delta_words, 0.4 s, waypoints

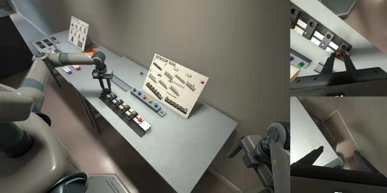R 328 570 167, 0 100 0, 7 0 -100, 128. L -291 737 798, 0 100 0, -100 0 3, 35. Base. Camera 814, -1 71 70, 100 1 0

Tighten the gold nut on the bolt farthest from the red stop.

R right 0 L up 1 ccw 58 B500500500
